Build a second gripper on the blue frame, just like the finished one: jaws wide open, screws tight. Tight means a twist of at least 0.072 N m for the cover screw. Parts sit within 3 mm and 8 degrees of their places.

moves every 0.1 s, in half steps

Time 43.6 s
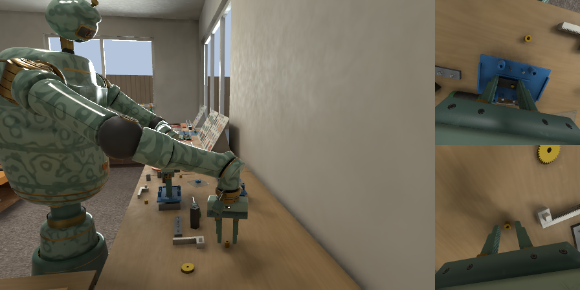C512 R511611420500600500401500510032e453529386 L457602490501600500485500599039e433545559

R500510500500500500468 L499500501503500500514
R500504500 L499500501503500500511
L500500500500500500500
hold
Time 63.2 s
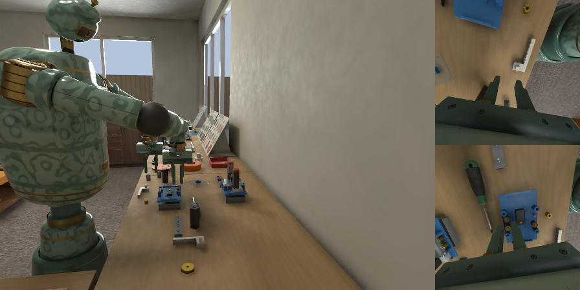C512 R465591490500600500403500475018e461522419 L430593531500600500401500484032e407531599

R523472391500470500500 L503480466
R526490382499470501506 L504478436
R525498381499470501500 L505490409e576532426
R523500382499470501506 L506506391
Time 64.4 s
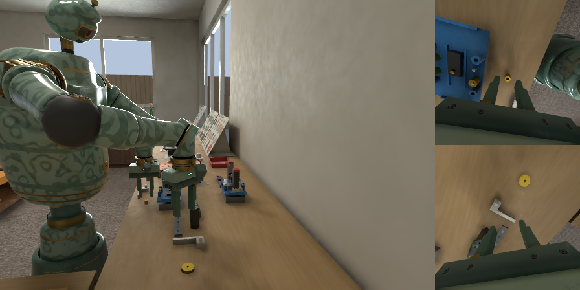C512 R481589417500600500439500421048e439517360 L434606493500600500401500484032e428548564

R518536388500470500500
R515554402500470500505
R515570425499474499500
R510572453499478499500
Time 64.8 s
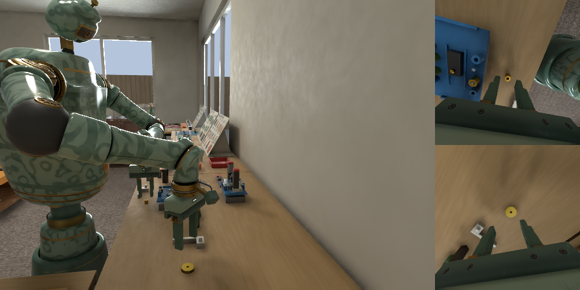C512 R485600397500600501456501410053e431520355 L434606493500600500401500484032e428548565

R506560477499482499497
R503540494500488500500
hold
hold
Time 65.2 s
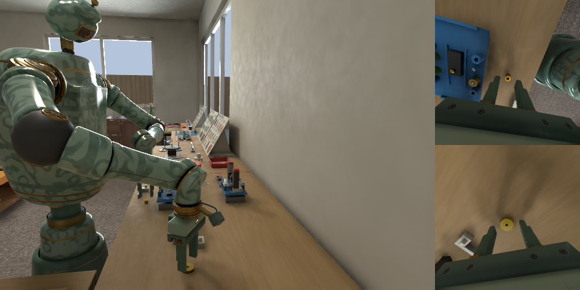C512 R486609394499600501465500406050e432524356 L434606493500600500401500484032e428548565

R499498501500500497500
R500500500
hold
hold
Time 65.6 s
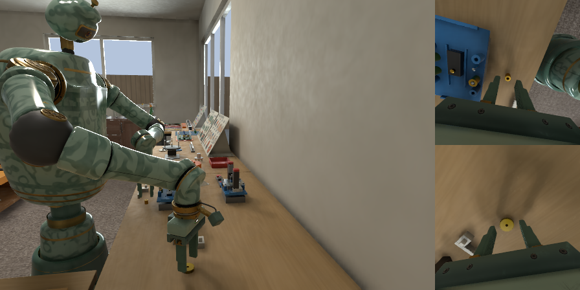C512 R486609394500600501465501406050e431524356 L434606493500600500401500484032e428548565

hold
R499498501
L499502499e492506500
L499510499e489512500
L497518497
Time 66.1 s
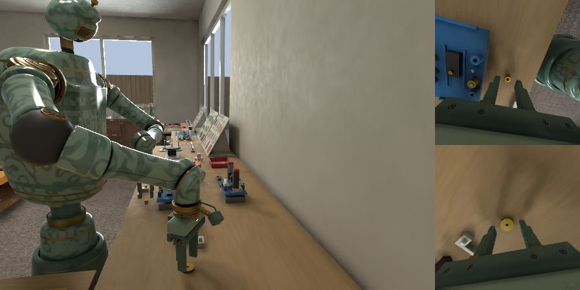C512 R486609394500600501465501406050e431524356 L434608493500600500401500484032e426549565

L497520497
L500520497
L499516499
L500510500497500500468
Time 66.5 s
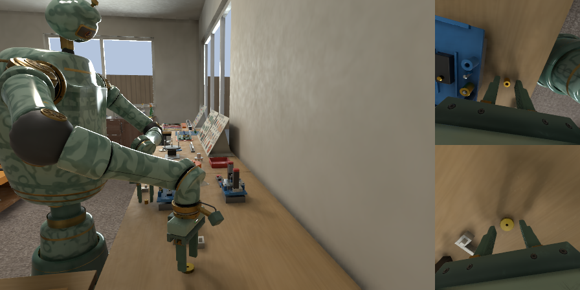C512 R486609394500600501465501406050e431524356 L433612492500600500401500484032e425552564

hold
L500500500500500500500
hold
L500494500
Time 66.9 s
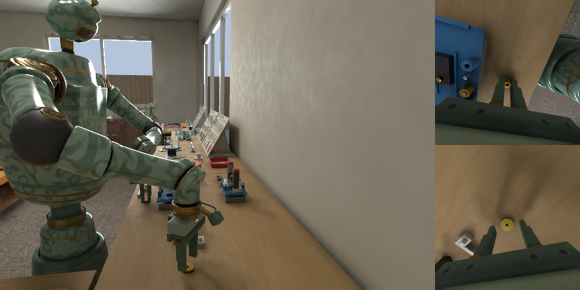C512 R486609394500600501465501406050e431524356 L434612492500600500401500484012e425552564

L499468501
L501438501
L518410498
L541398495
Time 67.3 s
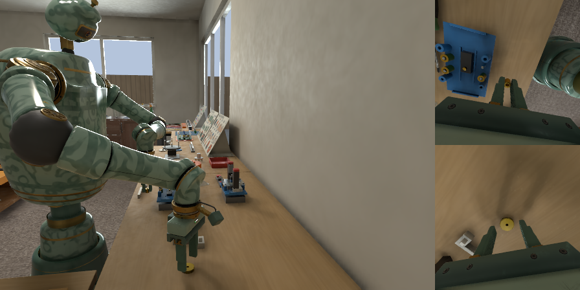C512 R486609394500600501465501406050e431524356 L436597492500600499401500484014e430545565

L564422487
L575462478
L554506483e507506476
L524532493e487528487
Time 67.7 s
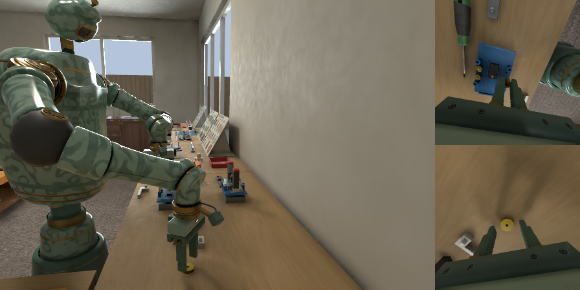C512 R486609394500600501465501406050e431524356 L448591489499600500401499484012e437538561

L506528500
hold
L497502500
hold
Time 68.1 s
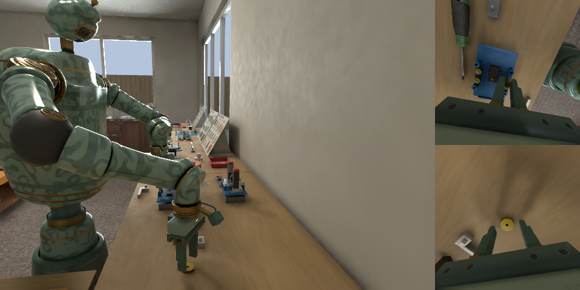C512 R486609394500600501465501406050e431524356 L449595489500600499401500484012e435541560

hold
L500504497
L500508494
L500508497
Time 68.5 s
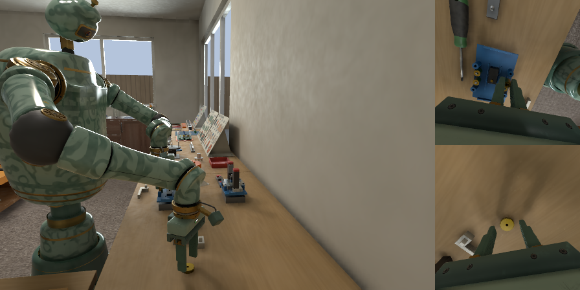C512 R486609394500600501465501406050e431524356 L449596488500600500401500484012e435542560

L500506500500500497500
L500504500
L500504497
hold
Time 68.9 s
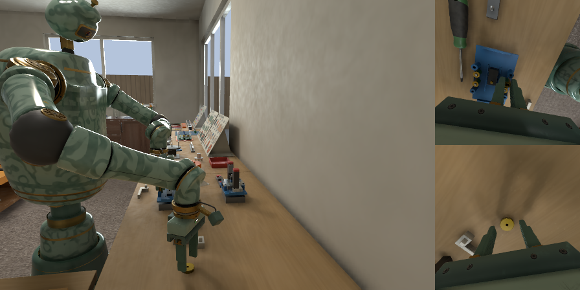C512 R486609394500600501465501406050e431524356 L449597488501600500401501484012e434543559

L500502503
L497500503
L494502500
L496502499
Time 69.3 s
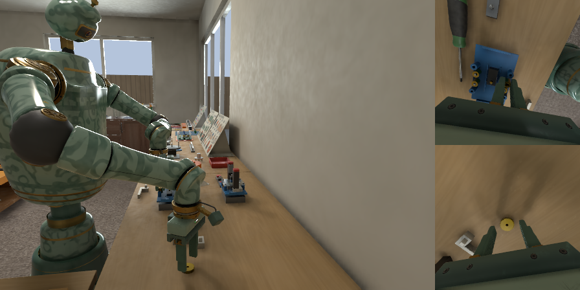C512 R486609394500600501465501406050e431524356 L449598488501600500401501484012e434543560

L500502497
hold
hold
hold
L500510500
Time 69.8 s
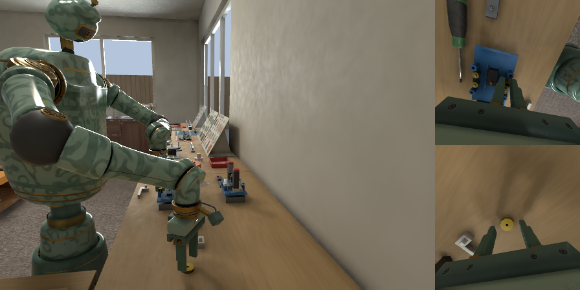C512 R486609394500600501465501406050e431524356 L449598488501600500401501484012e434543559

L499518499
L499516499
L500508500
L500504500
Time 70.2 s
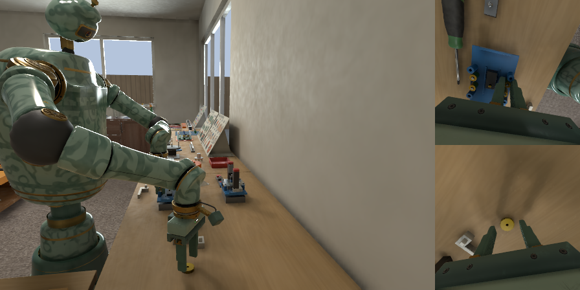C512 R486609394500600501465501406050e431524356 L449601488501600500401501484012e433545559

hold
hold
R499506501
R497512503499500501500
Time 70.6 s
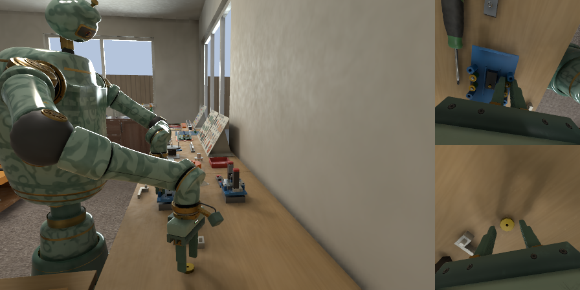C512 R485610394500600501465501406050e431524356 L449601488501600500401501484012e433545559

R497516503
R499514501
R499510501
R499506499500500500469 L500502500500500500514
